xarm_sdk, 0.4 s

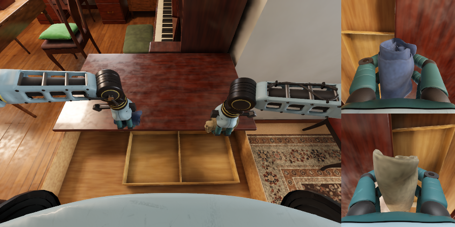R 378 -190 196, 7 -1 -100, -100 3 -7, 17, tips 18 -15 131, 19 18 131, -19 18 131, -19 -17 131. L 403 171 198, 6 1 -100, 100 6 6, 16, tips 19 16 131, 19 -17 131, -19 -19 131, -19 19 131. Base. Head 0 58. Camera 122 0 707, 53 0 -85, 0 -100 0
right.set_servo_cartesian([377.6, -189.9, 196.3, -175.8, -0.2, -91.6])
right.set_gripper_position(130)
right.move_thumb(18.3, -15.4, 130.8)
right.move_index(18.6, 17.8, 130.8)
right.move_middle(-18.6, 18.2, 131.4)
right.move_ring(-18.6, -17.1, 131.2)
left.set_servo_cartesian([402.7, 170.8, 198.4, 176.7, -0.4, 93.2])
left.set_gripper_position(126)
left.move_thumb(18.6, 15.8, 130.8)
left.move_index(18.6, -16.9, 131.4)
left.move_middle(-18.6, -18.8, 130.9)
left.move_ring(-18.6, 18.6, 131.1)
base.move(0.0, 0.0, 0.0)
head.move(0.0, 58.0)

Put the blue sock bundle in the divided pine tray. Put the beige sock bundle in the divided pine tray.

right.set_servo_cartesian([323.2, -163.4, 154.7, -174.8, -0.1, -90.0])
right.set_gripper_position(112)
right.move_thumb(18.3, -14.3, 130.3)
right.move_index(18.6, 15.9, 130.6)
right.move_middle(-18.6, 16.8, 131.1)
right.move_ring(-18.6, -15.6, 130.9)
left.set_servo_cartesian([334.4, 99.5, 184.0, 175.5, 0.2, 92.0])
left.set_gripper_position(114)
left.move_thumb(18.6, 15.7, 131.3)
left.move_index(18.6, -16.3, 131.0)
left.move_middle(-18.6, -18.3, 130.4)
left.move_ring(-18.6, 17.4, 131.3)
base.move(0.2, 0.0, 0.0)
